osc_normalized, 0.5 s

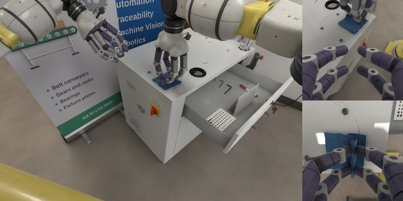R 810 125 903, 0 0 -100, -57 -82 0, 0, tips 30 -10 235, 29 16 235, -29 12 235, -29 -14 236. L 828 399 981, 1 -70 -71, -100 -1 0, 22, tips 30 24 234, 29 -24 235, -29 -24 235, -29 24 235. Camera 149 23 1398, 67 20 -71, 29 -96 0

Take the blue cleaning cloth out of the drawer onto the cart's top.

[0.074, 0.110, -0.025, 0.033, -0.017, -0.002, 1.00, 0.000, 0.000, 0.000, 0.000, 0.000, 0.000, 0.000, 0.000, 0.000, 0.000, 0.000, 0.000, 0.000, 0.000, 0.000, 0.000, 0.000, 0.000, 0.78, 0.000, 0.000, 0.000, 0.000, 0.000, 0.000, 0.000, 0.000, 0.000, 0.000, 0.000, 0.000]
